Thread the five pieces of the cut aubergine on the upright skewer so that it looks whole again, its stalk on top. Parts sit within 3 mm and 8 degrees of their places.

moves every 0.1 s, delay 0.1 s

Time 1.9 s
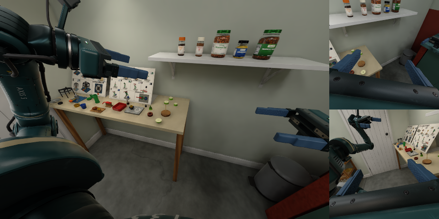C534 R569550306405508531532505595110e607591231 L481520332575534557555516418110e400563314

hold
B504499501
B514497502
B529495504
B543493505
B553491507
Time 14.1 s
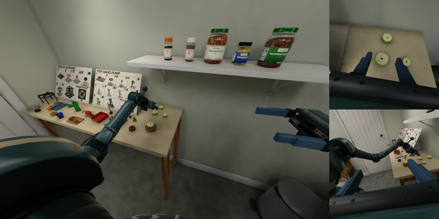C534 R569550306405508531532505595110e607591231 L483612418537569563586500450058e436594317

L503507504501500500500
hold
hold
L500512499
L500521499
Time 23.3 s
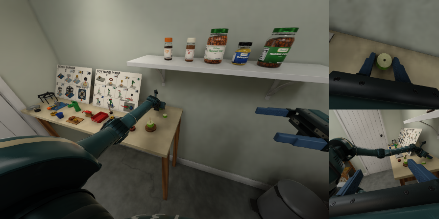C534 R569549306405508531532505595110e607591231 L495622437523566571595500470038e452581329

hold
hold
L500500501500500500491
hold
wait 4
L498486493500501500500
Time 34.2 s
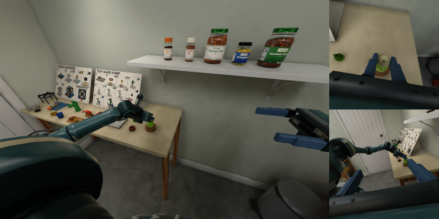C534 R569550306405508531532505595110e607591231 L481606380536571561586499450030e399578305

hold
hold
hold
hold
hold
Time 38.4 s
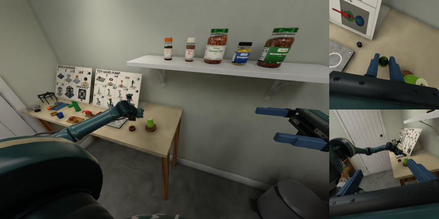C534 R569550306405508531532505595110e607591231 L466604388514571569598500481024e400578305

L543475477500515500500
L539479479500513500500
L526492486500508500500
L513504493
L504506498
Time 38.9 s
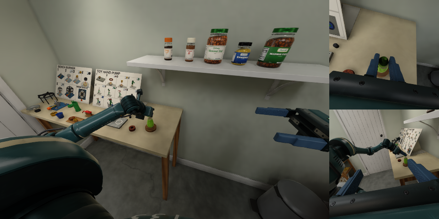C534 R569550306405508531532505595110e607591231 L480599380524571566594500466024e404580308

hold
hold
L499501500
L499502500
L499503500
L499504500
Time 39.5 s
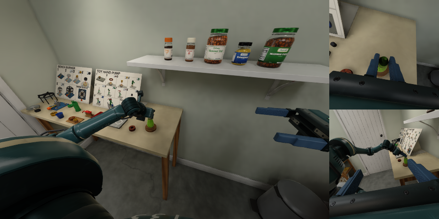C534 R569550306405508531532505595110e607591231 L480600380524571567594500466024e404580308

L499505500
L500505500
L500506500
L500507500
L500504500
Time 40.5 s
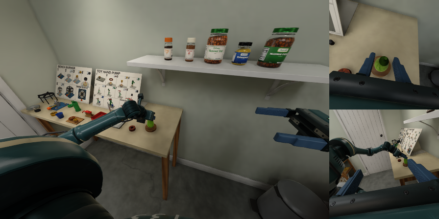C534 R569550306405508531532505595110e607591231 L480604380524571566594500466050e404581307

hold
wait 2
L497490493500500500530
L493479486500500500540
L487469480500500500540
L482466478500500500540
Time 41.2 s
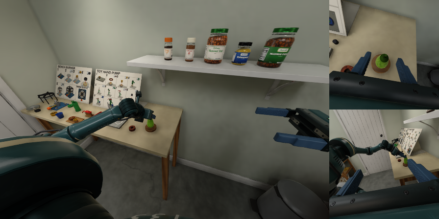C534 R569550306405508531532505595110e607591231 L476594374524571567594500466076e399576306

L479466478500500500538
L479467479e477470485
L482472483
L486479487
L492489493
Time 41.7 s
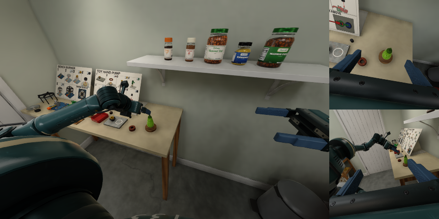C534 R569549306405508531532505595110e607591231 L467580365524570567594500466110e390566299

L496496498
hold
L500500501
hold
hold
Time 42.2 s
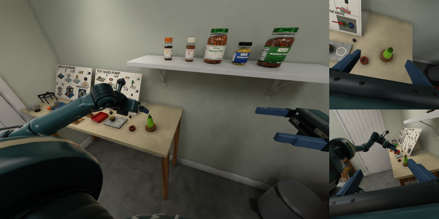C534 R569549306405508531532505595110e607591231 L467579365524571566594500466110e390567299

hold
hold
hold
hold
hold
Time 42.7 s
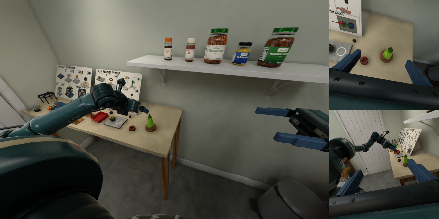C534 R569549306405508531532505595110e607591231 L467579365524571567594500466110e390567299

hold
hold
hold
hold
hold
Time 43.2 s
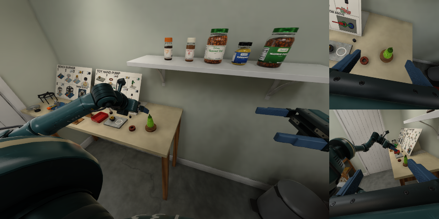C534 R569549306405508531532505595110e607591231 L467579365524571567594500466110e390567299

done
